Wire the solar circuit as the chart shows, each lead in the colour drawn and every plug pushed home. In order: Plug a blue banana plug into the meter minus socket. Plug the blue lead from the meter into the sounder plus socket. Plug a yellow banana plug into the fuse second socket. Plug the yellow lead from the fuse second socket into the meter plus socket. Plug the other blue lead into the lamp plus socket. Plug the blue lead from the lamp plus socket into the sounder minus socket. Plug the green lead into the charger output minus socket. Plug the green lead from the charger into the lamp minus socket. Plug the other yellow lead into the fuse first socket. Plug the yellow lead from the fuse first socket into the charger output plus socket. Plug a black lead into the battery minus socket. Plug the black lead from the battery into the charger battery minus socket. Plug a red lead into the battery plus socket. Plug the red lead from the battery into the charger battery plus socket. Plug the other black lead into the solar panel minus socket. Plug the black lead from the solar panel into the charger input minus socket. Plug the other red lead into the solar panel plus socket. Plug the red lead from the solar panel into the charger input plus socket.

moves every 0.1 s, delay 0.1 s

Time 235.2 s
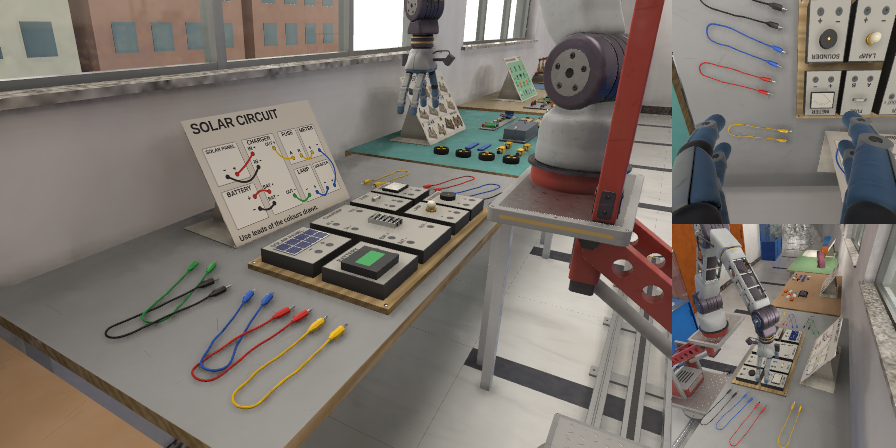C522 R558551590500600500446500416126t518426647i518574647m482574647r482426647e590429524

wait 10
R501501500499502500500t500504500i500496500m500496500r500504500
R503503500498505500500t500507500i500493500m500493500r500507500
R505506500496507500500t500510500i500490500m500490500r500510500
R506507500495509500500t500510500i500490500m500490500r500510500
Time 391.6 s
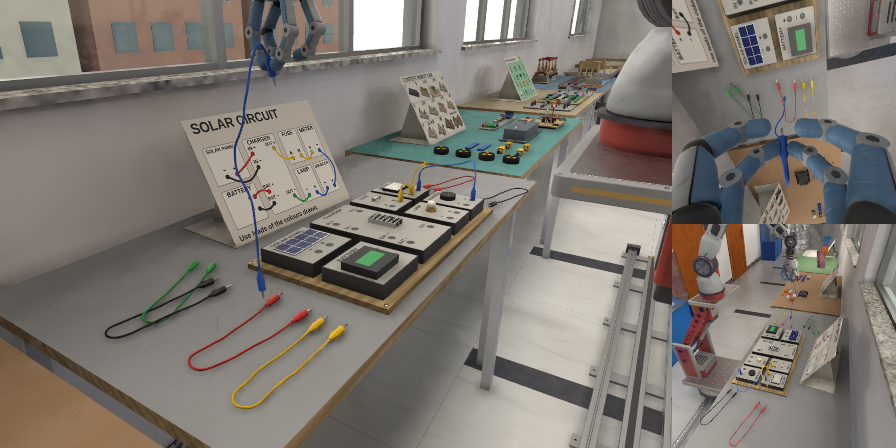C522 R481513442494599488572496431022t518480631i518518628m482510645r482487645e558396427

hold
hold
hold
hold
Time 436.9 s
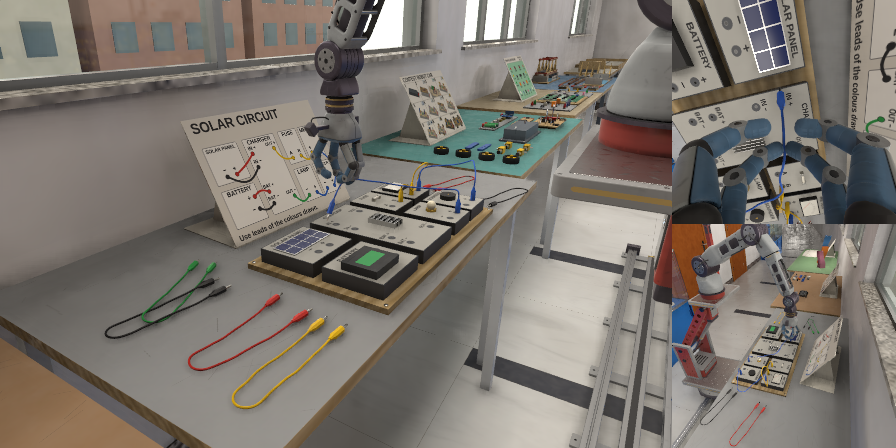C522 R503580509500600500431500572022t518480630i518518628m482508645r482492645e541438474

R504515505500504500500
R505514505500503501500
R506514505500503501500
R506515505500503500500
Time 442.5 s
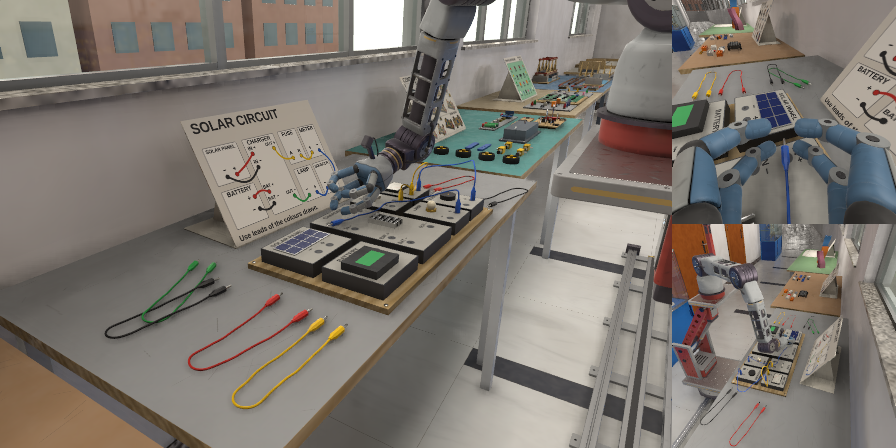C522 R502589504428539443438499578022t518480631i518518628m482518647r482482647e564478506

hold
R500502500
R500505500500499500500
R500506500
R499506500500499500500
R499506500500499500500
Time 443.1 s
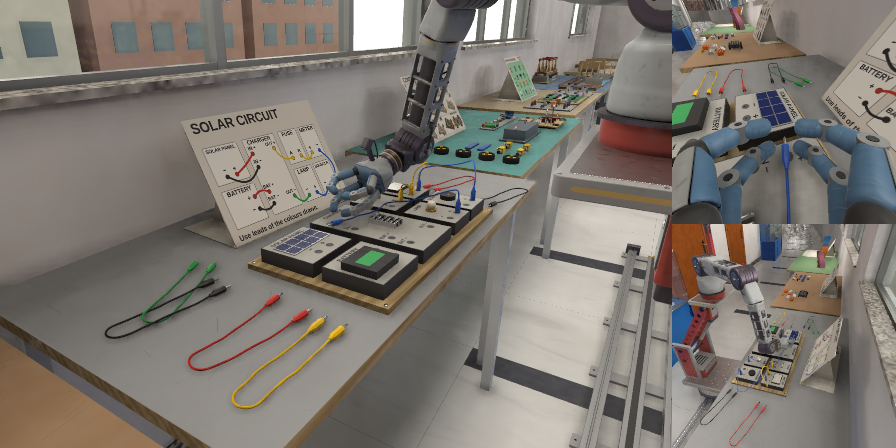C522 R502591504428539442437499578022t518480631i518518628m482518647r482482647e564481506

R499507500
R499506501500499500500
R499506501500498500500
R500506500
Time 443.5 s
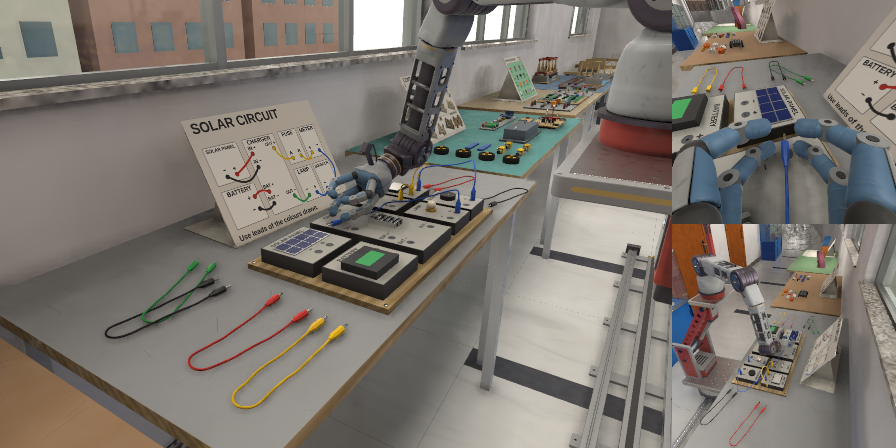C522 R502593504429539441436499577022t518480631i518518628m482518647r482482647e564484506

R500506499
R500505500500499500500
hold
R500502500
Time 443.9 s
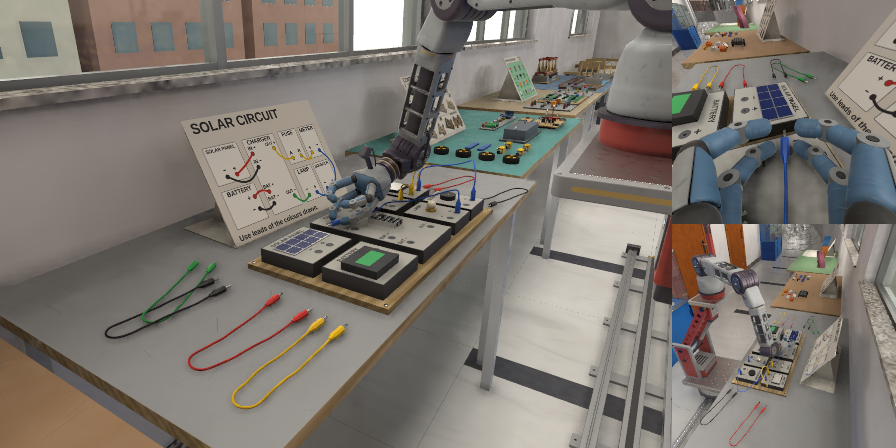C522 R502596504430539440434499575022t518480631i518518628m482518647r482482647e564486506

R500502500
hold
R500502500
hold
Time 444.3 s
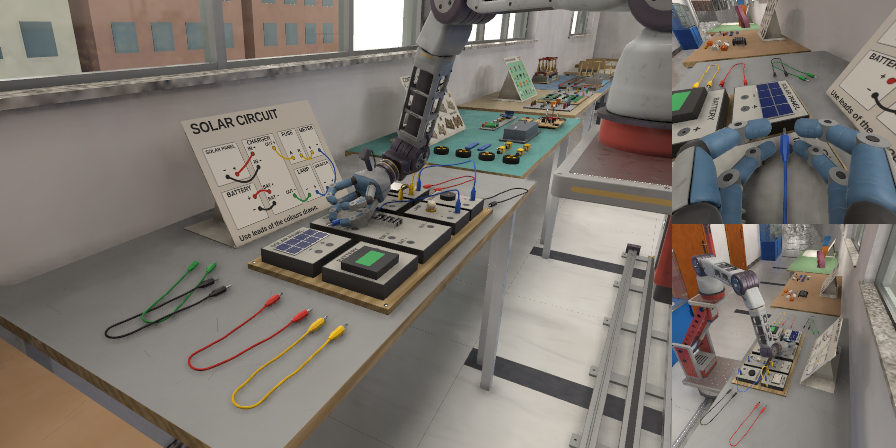C522 R502596504430539440434499575022t518480631i518518628m482518647r482482647e564487506

R500502500
hold
R500500500
Rm500500499r500499500
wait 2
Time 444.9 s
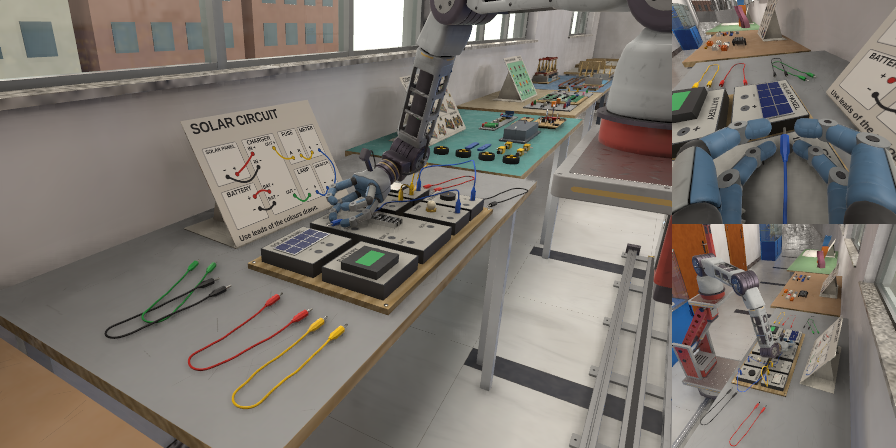C522 R502597504430539440434499575022t518480630i518518628m482518646r482482647e564487506

hold
hold
R500501500r500499500
R500502500
hold
R500502500
Rr500499501
hold
Rr500500502
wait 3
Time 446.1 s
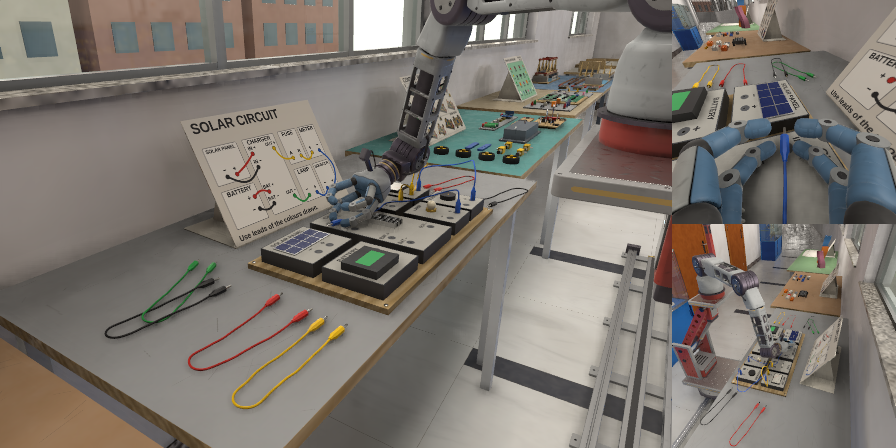C522 R502597504430539439434499575022t518480630i518518628m482518646r482482648e564487506

Rm500493501r500498500
Rm500487496r500510499
Rm500486495r500515494
Rm500486494
Rm500487494
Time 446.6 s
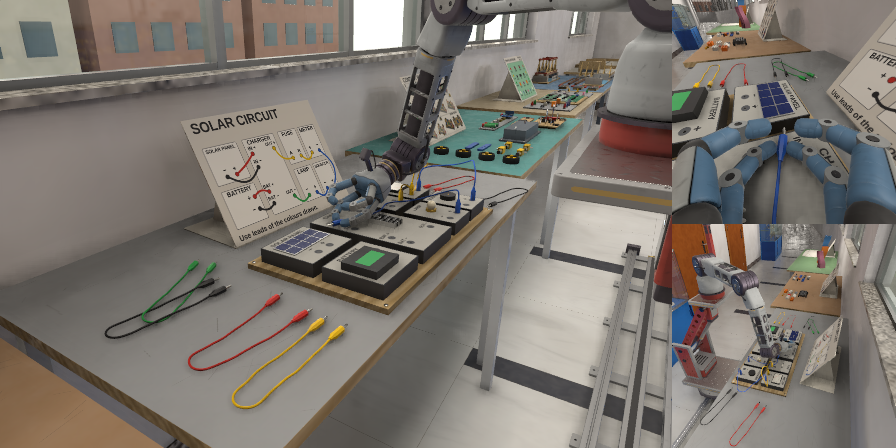C522 R502597504431539439434500575022t518480631i518518628m482508644r482485647e564487506

Rm500486493
Rr500513495
Rm500488494
hold
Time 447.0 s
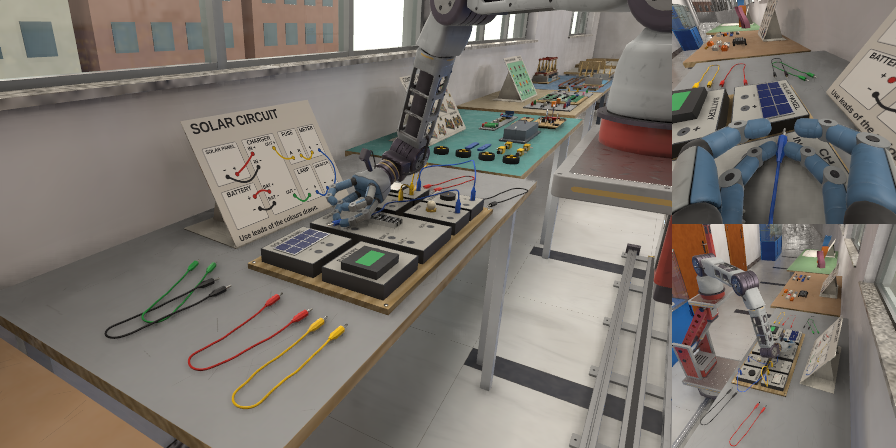C522 R502597504430538439434499575022t518480630i518518628m482507643r482484646e564487506

hold
R501497500501501500500
R502491500502501499500
R505483501503502499500
R508481501504502498500
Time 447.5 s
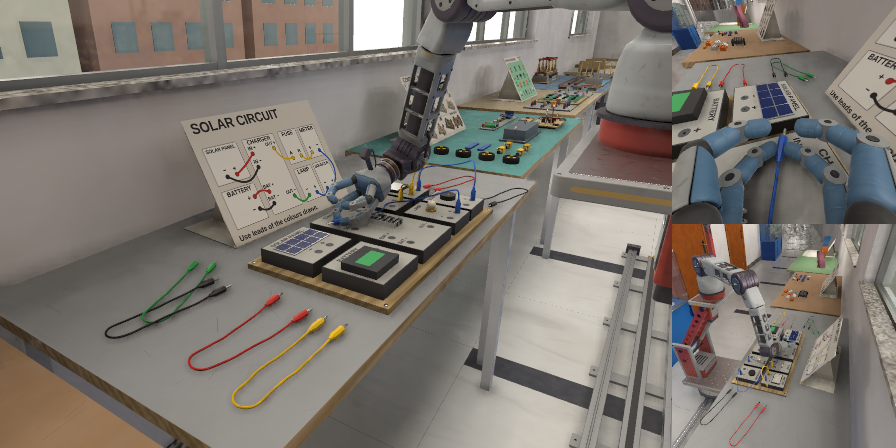C522 R503594504430540441435499576022t518480630i518518628m482507643r482485646e564482506

R511481500506503496500
R514482499508504495500
R519483497509505494500
R522484495509504493500
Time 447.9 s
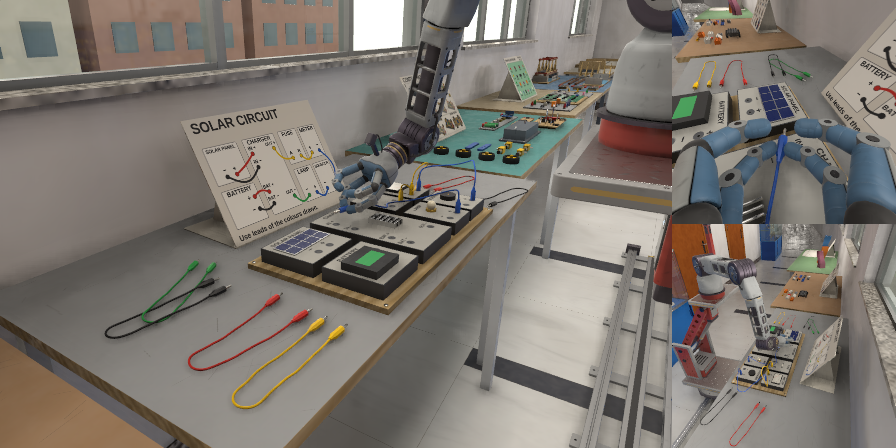C522 R507587504429549449439495579022t518480630i518518628m482507643r482485646e567466505

R522484492509503492500
R523483492510503492500
R525482492512502491500
R526480492513501490500
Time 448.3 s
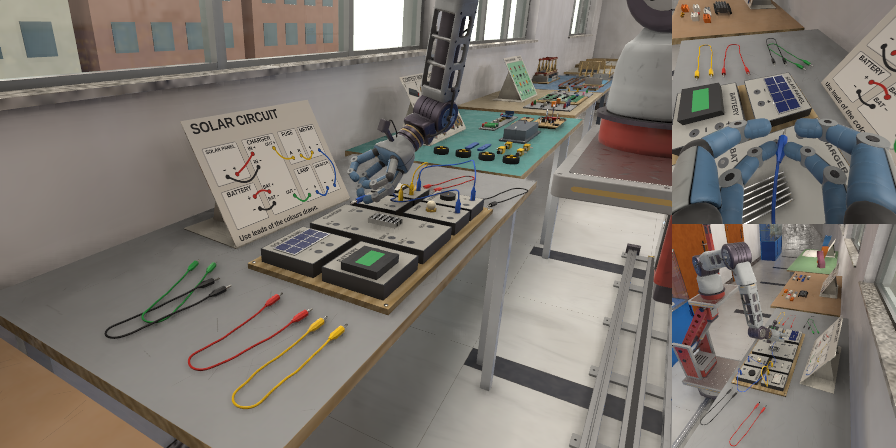C522 R517581502432562460443490581022t518480630i518518628m482507643r482485646e571449501

R526480492514500489500
R527481492514499489500
R528484495514498488500
R528487499514498488500
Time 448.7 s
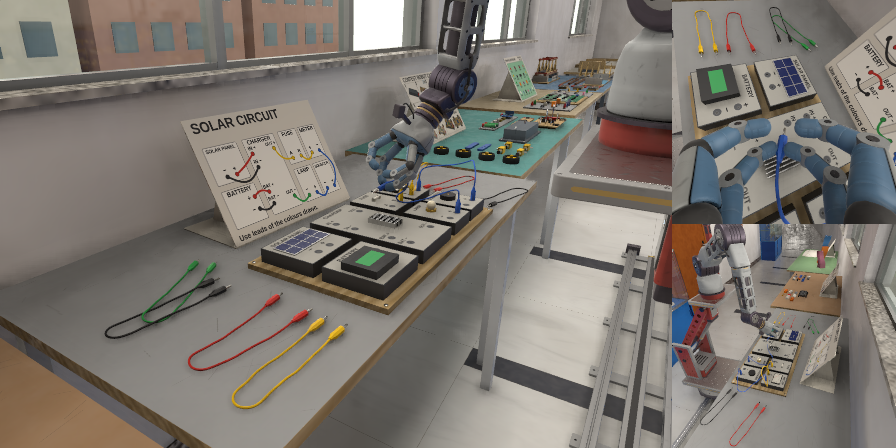C522 R528574499443578474440482578022t518480630i518518628m482507643r482485646e574431493

R527492505514498488500
R526497509514498487500
R525499512513498487500
R525499513513497486500
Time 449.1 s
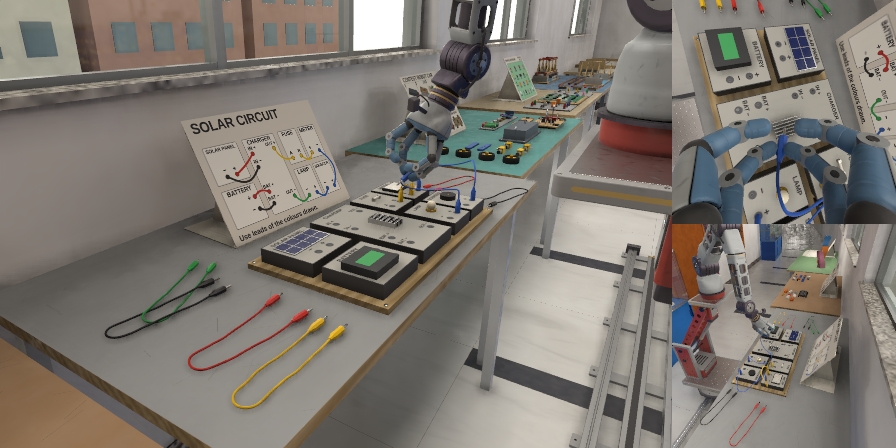C522 R540571502457590490435477573022t518480630i518518628m482507643r482485646e576422487

R526500514512497486500
R526501515512496485500
R525502515511496485500
R523501514510496485500
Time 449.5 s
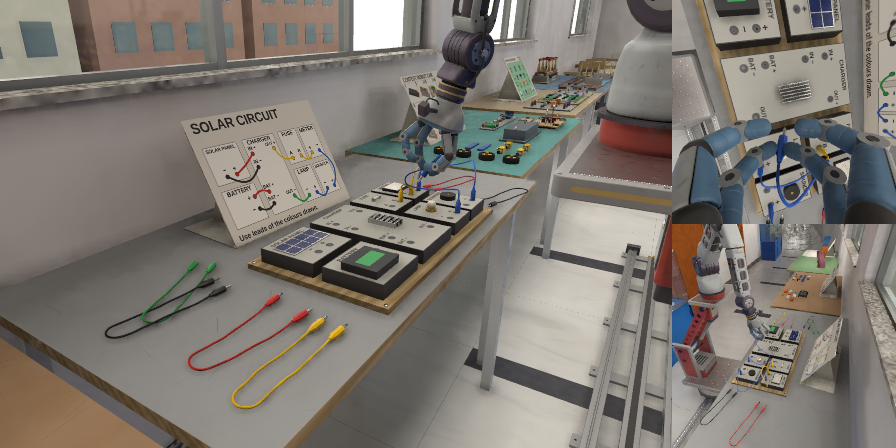C522 R551571509475597504427479565022t518480630i518518628m482507643r482485646e576419484

R518501511507497489500
R512500507504498493500
R507500505503499495500
R506500505503499495500
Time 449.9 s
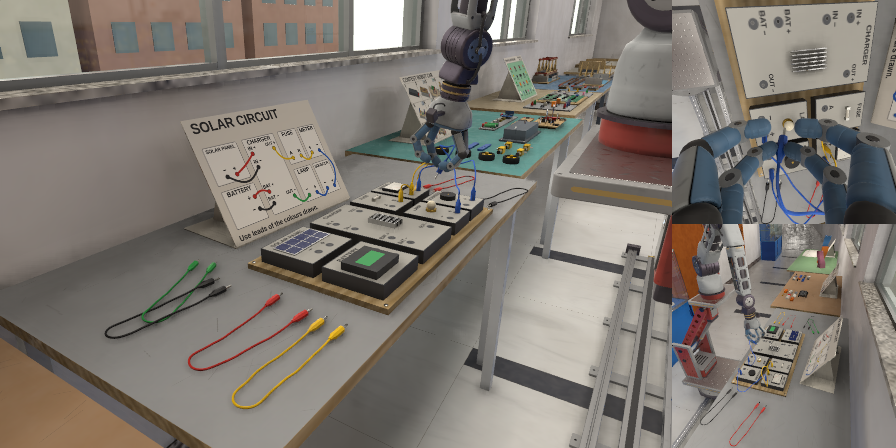C522 R558572513488599512422483561022t518480630i518518628m482507643r482485646e576418483

R507500505502499495500
R508500503502500495500
R507500503502500495500
R510502508504498493500
